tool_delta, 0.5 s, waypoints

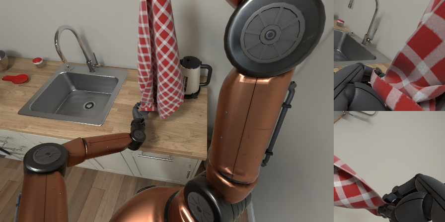R -38 36 557, 53 53 66, -78 0 62, 0, tips 13 37 103, 18 43 105, 4 37 104, -11 38 102. L -104 624 517, 58 26 77, 80 0 -60, 45, tips 13 -11 105, 18 -68 106, 3 -68 105, -10 -68 102. Head -36 52. Camera 748, 0 79 61, 100 0 0

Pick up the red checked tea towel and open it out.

R500501501500500500501t506535476i496477487m501489493r500500500 L499498426500500500499t499500500i500500500m500500500r500500500
